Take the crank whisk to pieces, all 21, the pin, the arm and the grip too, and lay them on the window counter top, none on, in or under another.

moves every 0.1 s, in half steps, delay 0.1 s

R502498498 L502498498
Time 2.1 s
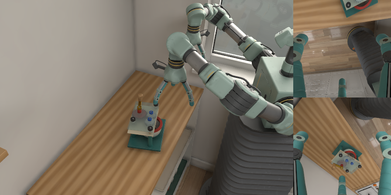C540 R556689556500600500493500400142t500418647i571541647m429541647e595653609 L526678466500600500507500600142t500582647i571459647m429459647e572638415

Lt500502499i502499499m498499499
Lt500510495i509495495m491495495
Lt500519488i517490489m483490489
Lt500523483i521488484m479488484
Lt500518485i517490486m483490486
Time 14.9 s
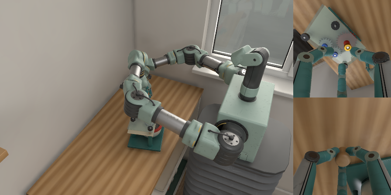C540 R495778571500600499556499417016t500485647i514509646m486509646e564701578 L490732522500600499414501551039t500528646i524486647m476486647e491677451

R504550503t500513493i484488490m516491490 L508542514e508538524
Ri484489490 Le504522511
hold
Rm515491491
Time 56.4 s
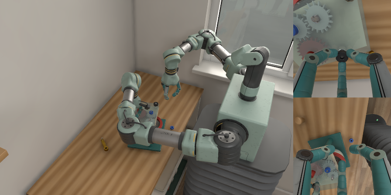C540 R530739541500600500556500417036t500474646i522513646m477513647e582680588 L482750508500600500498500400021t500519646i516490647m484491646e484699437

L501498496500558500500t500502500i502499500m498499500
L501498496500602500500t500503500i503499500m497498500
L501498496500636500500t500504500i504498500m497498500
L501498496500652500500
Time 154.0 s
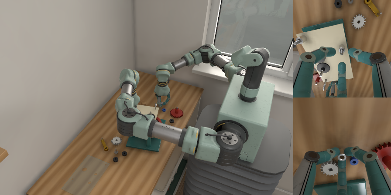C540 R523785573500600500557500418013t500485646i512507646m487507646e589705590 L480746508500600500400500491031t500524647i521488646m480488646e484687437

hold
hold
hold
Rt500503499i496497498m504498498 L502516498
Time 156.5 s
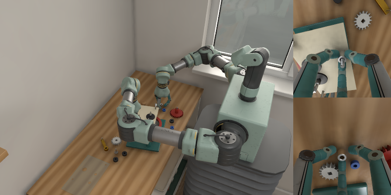C540 R523786573500600500557500418030t500477647i520511646m480511646e589706590 L480758508500600500400500491013t500515647i513493646m487492647e484695437

R501440496t500504500i497498500m503498500 L501454496
R499400494t500503499i497498499m503499499 L501426496
R500372488t500506498i492496497m507496498 L498414491
R493358472t500501500i499500500m501500500 L483424474
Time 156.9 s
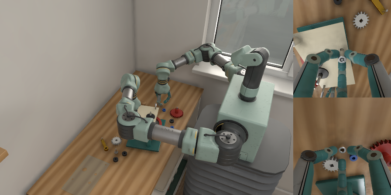C540 R523774572499600500557500418022t500481646i516509646m483510645e590699591 L480749508500600500400500491013t500514647i513493646m487492647e484690437

R487360451t500503499i497498499m503498499 L464448454
R479374422t500499501i502501502m499501502 L440488431
R471392399t500501500i498499500m502499500e434442475 L423522416
R465414379t500498501i502501501m499501501 L414552408500502500500
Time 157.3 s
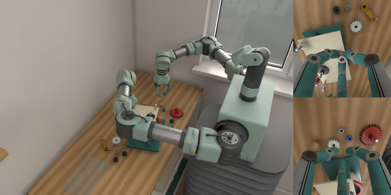C540 R520754563499600500557500418020t500482646i515509646m485509646e585689590 L472745500500600500400500491013t500514647i513493646m487492647e481686429

R461434368 L415570406
R458454359 L420584411
R457468355 L427594416
R457482353 L432604421
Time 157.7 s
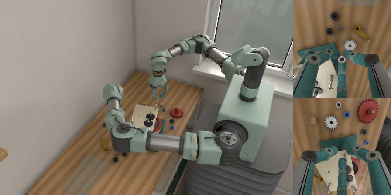C540 R513745542500600500557500418022t500481646i516510646m484510646e571684583 L459757486500600500400500492013t500514647i513493646m487492647e479693418

R458490351 L439612429
R459500355 L450616441
R460506362 L462616454
R467508386 L477600471
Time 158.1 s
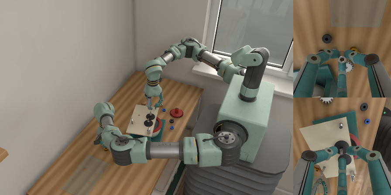C540 R506745519500600500557500418022t500481646i516510646m484510646e554685571 L450775477500600500400500492013t500514647i513493646m487492647e479703413

R476508414 L489578484
R488504449 L499548494
R497502475
hold
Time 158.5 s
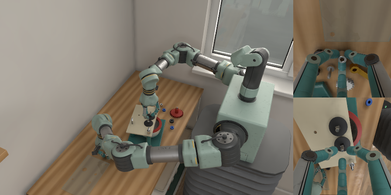C540 R502746508500600500557500418022t500481646i516510646m484510646e547686563 L448786475500600500400500492013t500514647i513493646m487492647e481710414

hold
hold
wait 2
Lt500494497i494504497m507505496
Lt500493497i493505496m508505495
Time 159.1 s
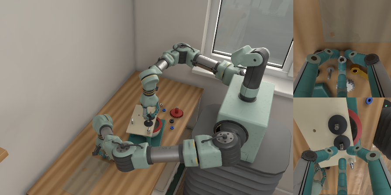C540 R502746508500600500557500418022t500481646i516510646m484510646e547686563 L448786475500600500400500492013t500514647i513493646m487492646e481710414

hold
Lm508505496
R504498501 Lt500494498i494504497m507505497
Lt500493497i493505496m508505496
hold
R502498500
R502502500 Lt500495498i495503498m506504497
R502518500 Lt500498499i498501499m502501499
R502536500 Lt500501500i501500500m499500500
R502542500 Lt500502500i502499500m498499500
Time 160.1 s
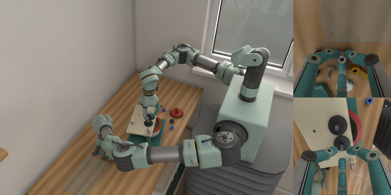C540 R502748508500600500557500418022t500481646i516510646m484510646e547688563 L448786475500600500400500492014t500515647i513492646m487492646e481710414

R502536500t500504500i497498500m503498500 Lt500503500i503498500m497498500
R502522498t500505500i496498500 Lt500504500i504498500m496498500
R502512498t500505500i496498500m504497500 Lt500507500i505497500m495497500
Rt500505500i496498500m504497500
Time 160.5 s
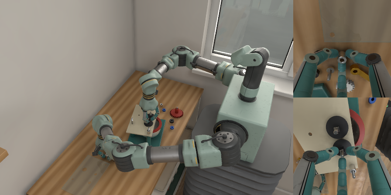C540 R502754508500600500557500418014t500485647i513508646m487508646e547691563 L448786475500600500400500492023t500520647i517490646m483490646e481710414

Rt500505500i496498500m504498500
Rt500505500i496497500m504498500
Rt500505500i496497500m504498500 Lm499500500
Rt500501500i496497500m504497500
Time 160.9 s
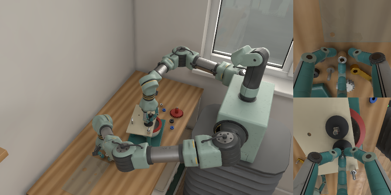C540 R502754508500600500557500418006t500490647i510506647m490506647e547692563 L448786475500600500400500492029t500523647i519489646m481488646e481710414

Rt500503498i496498498m503498498
Rt500506496i492496495m507496495
Rt500509494i489494492m511494492
Rt500509495 L504496503
Rt500508496m510494494
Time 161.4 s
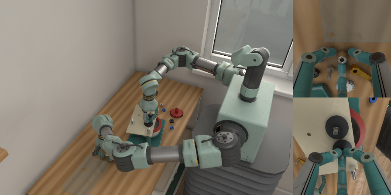C540 R502754508500600500557500418003t500491646i509505646m492505646e547692563 L448786475500600500400500492030t500523647i520489646m480489646e481710414

Ri490494494
L504496501
hold
hold
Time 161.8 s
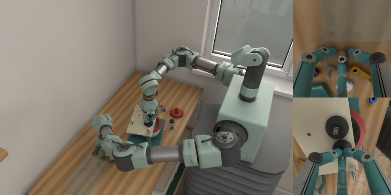C540 R502754508500600500557500418003t500491646i509505646m492505646e547692563 L448786475500600500400500492030t500523647i520489646m480489646e481710414

R502478500
R502460500
R502438500
R502426498
R504420499
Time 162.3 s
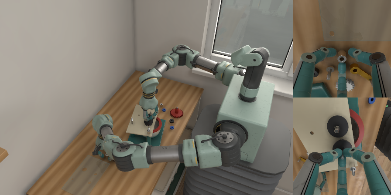C540 R502748508500600500557500418003t500491646i509505646m492505646e547687563 L448786475500600500400500492030t500523647i520489646m480489646e481710414

R502418498
R504416499
R502416502
R498418520500496502500
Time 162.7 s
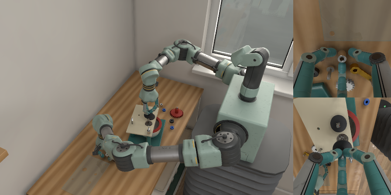C540 R502736508500600500557500418003t500491646i509505646m492505646e547678563 L448786475500600500400500492030t500523647i520489646m480489646e481710414

R493426544499490506500
R487448579495476517500
R480474610492462529500
R478500632492450539500
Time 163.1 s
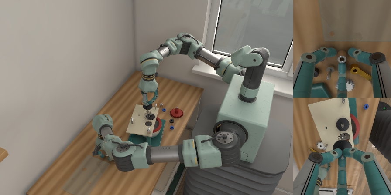C540 R500725516495600499563502422003t500491646i509505646m492505646e554673569 L448786475500600500400500492030t500523647i520489646m480489646e481710414

R478516642495442546500
R476528644499440549500
R477536640502440551500
R477544638506442554500
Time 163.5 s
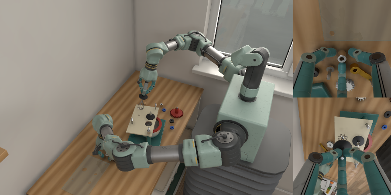C540 R495728537473596490581517445003t500491646i509505646m492505646e572681583 L448786476500600500400500492030t500523647i520489646m480489646e481710414

R477550636510444555500
R476556634513444558500
R476560632517446558500 L502494498i501499500m499499500
R476566632519448559500 L502474498
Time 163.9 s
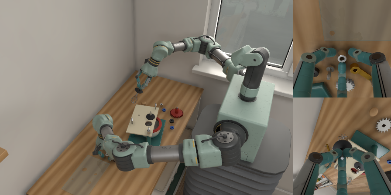C540 R490736558451585482586544473003t500491646i509505646m492505646e589694591 L448786475500600500400500492030t500523647i520489646m480489646e481710414

R477568628523452560500 L504450499
R478570620525458560500 L514424501
R480570610525462558500 L528408503
R482578604525470552500 L549400512
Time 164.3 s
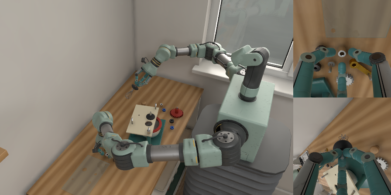C540 R486747578432569475571570500003t500491646i509505646m492505646e598706592 L449778476500600500400500492031t500523647i520488646m479488647e479704412

R482588602522476543500 L572400516
R485598589516484532500 L591408522e496462501
R488602569511492518500 L607418527e497466504
R494592542 L616428531e499474516
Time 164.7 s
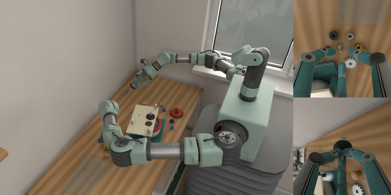C540 R483760594422556471554583516003t500491646i509505646m492505646e595719588 L460763479499600500400499492031t500523647i521488646m479488647e478697410

R500574520 L620436532
R507554507 L624440532
R514542503 L628446533
R518540502 L626454531
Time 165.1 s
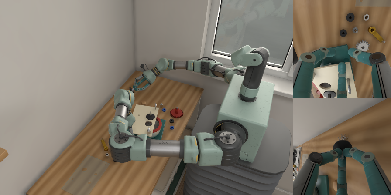C540 R482773598421554472551584518003t500491646i509505646m492505646e592725584 L479753484499600500400499492031t500523647i521488646m479488647e478693414

R518538503 L622458532
R514540501 L605466527
R510540500 L584476520
R507530497 L555484513
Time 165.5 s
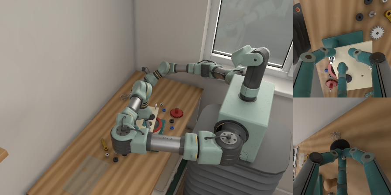C540 R485779599421554472551584518003t500492646i509506646m491505646e592729583 L497747490499600500400499492031t500523647i521488646m479488647e480691422

R505518497
Rt500506497i488492492m511494493
hold
L502498498
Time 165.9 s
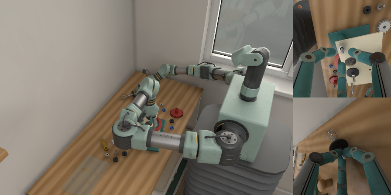C540 R485782599421554472551584518004t500492646i510505647m491505646e591730582 L502746491500600500400500492031t500523647i521488646m479488647e480691424

hold
hold
hold
hold
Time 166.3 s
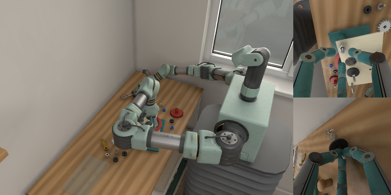C540 R485782599420554472551584518004t500491646i510505647m491505646e591730582 L502746491500600500400500492031t500523647i521488646m479488647e480691424

Ri487494493m511495494 L499498496
hold
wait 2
Rt500506498i487494493m510496494 L501502496
Rt500503499i494497497m505498497 L501516496
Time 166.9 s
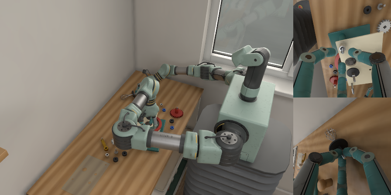C540 R485782599420554472551584518004t500491646i510505647m491505646e591730582 L502746491500600500400500492031t500523647i521488646m479488647e480691424

Rt500499500i501500500m499500500 L498534498
Rt500498500i502501500m499501500 L498550498
Rt500497500i502502500m498502500 L498556498500498500500
Rt500496500i503502500m497502500 L500546498
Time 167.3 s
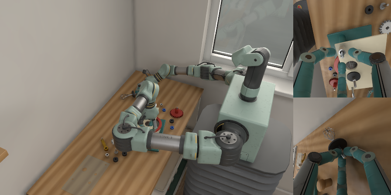C540 R485783599421554472551584518008t500489646i512506647m490506647e591730582 L502753491500600500400500492031t500523647i521488646m479488647e480695424

Rt500493500i505503500m494503500 L503532496t500495500i497502500m503502500
Rt500492500m495503500 L503516496t500494500i496502500m504503500
Rt500494501 L503508496t500494500i496502500
Rt500498500 Lt500494500i496502500m504502500
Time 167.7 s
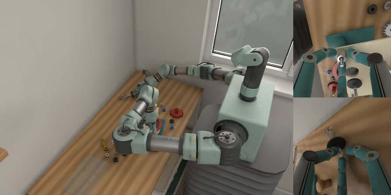C540 R485783599421554472551584518022t500481646i517509647m484509646e591730582 L502757491500600500400500491022t500517647i517490646m483490647e480698424

Rt500500501i500501499 Lt500494500i496502500m504502500
Lt500494500i496502500m504502500
Lt500499499i496503500m504503500
L503498496t500500499i498501500m505503500
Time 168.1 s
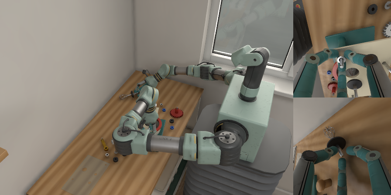C540 R485783599421554472551584518022t500481647i516509646m484509646e591730582 L502758491500600500400500491015t500513648i514491647m486492647e480698424

Lt500495498i497502498m504502498
Lt500491497i493504496m507504496
Lt500490496i492505495m508504495
R503496494
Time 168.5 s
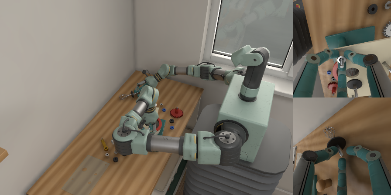C540 R485783599421554472551584518022t500481647i516509646m484509646e591730582 L502758491500600500400500491013t500513647i513492646m487493647e480698424

R504494493 Li493505496
R504494493
hold
hold
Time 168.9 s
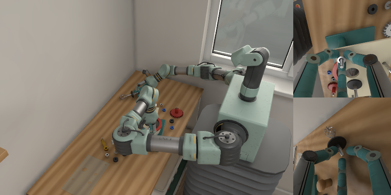C540 R485783599421554472551584518022t500481647i516509646m484509646e592730582 L502758491500600500400500491013t500513647i513492646m487492647e480698424

hold
R514478501 L503476496
R527458505 L503452496
R540436506 L503422496
R543424498499502496500 L503408494
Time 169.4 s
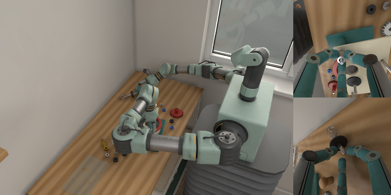C540 R488778600421555472552584518022t500481647i516509646m484509646e596728585 L502752491500600500400500491013t500513647i513492646m487492647e480695424

R540416473491510484500 L508420489500502500500
R533416447483518470500e535412539 L512442482500506500500
R529420424479526459500e524404535 L516476472500512500500
R525432413477532453500 L519514463500520500500m507506496
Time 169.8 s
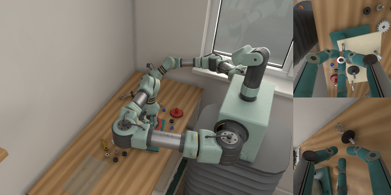C540 R494766594426562474562578509022t500481647i516509646m484509646e604715591 L503742489500600500400500494013t500512647i513492646m487492647e480688422

R522442407477536449500 L523544456500526498500
R520446396476544444500 L528572450500534498500
R521444382477552439500 L531594445500540500500
R520444369480560435500 L535612444500548500500
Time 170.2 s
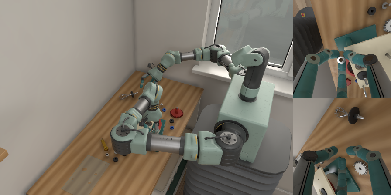C540 R497758579442579479581556485022t500481647i516510646m484509646e602703593 L507752482500600500401500510013t500512647i513492646m487492647e479693417

R519446361483566431500 L535624444500550500500
R518450357489572433500 L532630449500548500500
R517454352495576434500 L527632454500542500500
R517458350501576435500 L521620465500530500500
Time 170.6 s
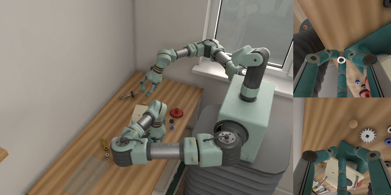C540 R501751557467594489584523450022t500481647i516510646m484509646e586694590 L511772474500600500407500536013t500512647i513492646m487492647e480705412

R516462348504576438500 L512598478500518500500
R515466350506568446500 L507568487
R517472352508552459500
R517482371507534475500
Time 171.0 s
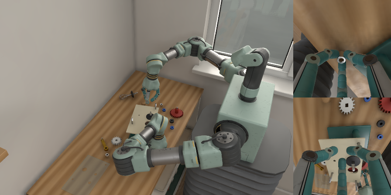C540 R503746535494600498563502422022t500481647i516510646m484509646e563686578 L513785472500600500410501543013t500512647i513492646m487492647e481713411

R514492397 L502502498
R512500431
hold
hold
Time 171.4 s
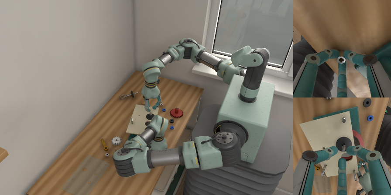C540 R505746521499600501557501418022t500481647i516510646m484509646e555685571 L513786471500600500410500543013t500512647i513492646m487492647e481714411

hold
R503498496
hold
Lt500493497m508505495
R502510498 Lt500496499i496503499m504503498
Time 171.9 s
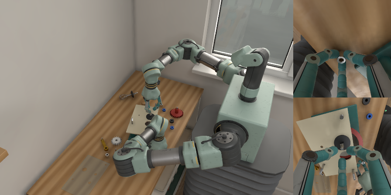C540 R505746521500600500557500418022t500481647i516510646m484509646e554685571 L513786471500600500410500543013t500512647i513492646m487492646e481714411

R502530500 Lt500499500i499500500m500500501
R502542500500500498500 Lt500501500i501499500m499499500
R502542500 Lt500503500i502499500m498499500
R502530498t500506499i497498500m504497500 Lt500504499i504498499m497498499
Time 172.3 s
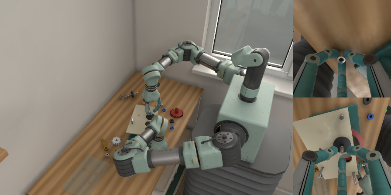C540 R505751521500600500557500418022t500481647i516510646m484509646e554689571 L513786471500600500410500543016t500514647i515491647m485491647e481714411

R502518498 Lt500510500i507496500m493496500
R502508498t500505500i496498500m504497500 Lt500508500i505497500m495498500
Rt500504500i496498500m504498500 Lt500505500i502499501
Rt500504500i496498500m504498500
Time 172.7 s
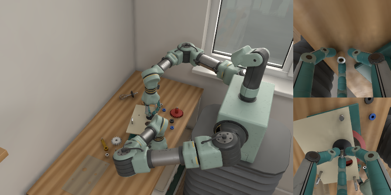C540 R505754521500600500557500418011t500487647i513507646m488507647e554690571 L513786471500600500410500543030t500523647i520488647m480489647e481714411

Rt500505500i496498500m505498500 Li500501500
Rt500499500i496498500m505497500
Rt500499500i496497500m505497500
Rt500504498i497498498m504498497
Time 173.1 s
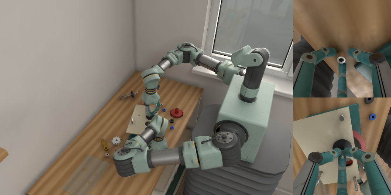C540 R505754521500600500557500418005t500488647i510505647m492504648e554690571 L513786471500600500410500543030t500523647i520489647m480489647e481714411

Rt500509496i493496495m507496494
L502498500
R502500502t500507497
Ri493495496
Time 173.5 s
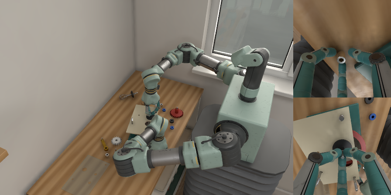C540 R505754521500600500557500418004t500491646i509506646m492505646e554690571 L513786472500600500410500543030t500523647i520489647m480489647e481714411

hold
Rm507495496
hold
Rm508495496
hold
R502494498i492494495
R502480498t500507497m508494495
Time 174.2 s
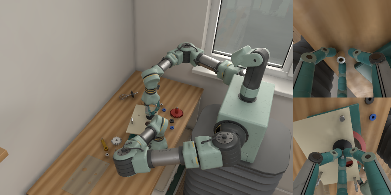C540 R505754521500600500557500418004t500491646i509506646m492505646e554691571 L513786472500600500410500543030t500523647i520489647m480489647e481714411

R502460498
R502440498t500507496i491494495
R504428499m509494495
R502420498t500508496
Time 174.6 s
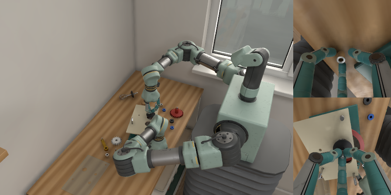C540 R505747521500600500557500418003t500491646i509506646m492504646e554686571 L513786472500600500410500543030t500523647i520489647m480489647e481714411

R504418499i491493494m509494494
R502416498
R500414502498496502500i490493494 L502498500
R488412518493484507500
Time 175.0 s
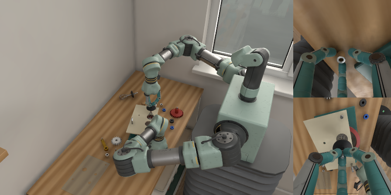C540 R505734521500600500557500418003t500491646i509505646m493504646e555677570 L513786472500600500410500543030t500523647i520489647m480489647e481714411

R478414539487466516500
R466428557483448525500
R460448570481434535500
R454470579482428541500
